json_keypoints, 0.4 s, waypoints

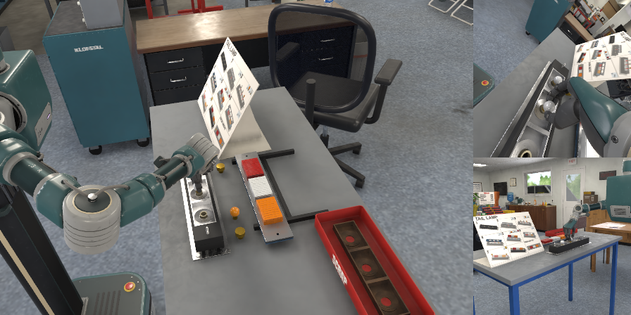R 488 -39 70, 0 0 -100, -10 99 0, 18, tips 14 31 124, 24 64 125, 7 63 125, -10 43 56, -22 42 51. Base. Camera 548 -892 828, 5 78 -62, 99 -11 -5
{"arm": {"points": [488.0, -38.7, 190.3, 490.0, -57.9, 70.3, 486.1, -20.3, 70.2], "thumb": [14.4, 30.6, 123.8], "index": [24.0, 63.5, 125.2], "middle": [6.6, 63.1, 124.9], "ring": [-10.2, 42.8, 55.6], "little": [-22.0, 42.2, 50.8]}, "base": [0.0, 0.0, 0.000]}

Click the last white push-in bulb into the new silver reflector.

{"arm": {"points": [488.0, -39.1, 181.8, 489.3, -50.9, 61.9, 486.9, -27.9, 61.8], "thumb": [18.4, 61.5, 110.7], "index": [21.3, 47.5, 119.7], "middle": [5.7, 48.1, 117.7], "ring": [-10.5, 42.3, 56.1], "little": [-21.6, 42.2, 50.8]}, "base": [0.1, 0.0, 0.000]}
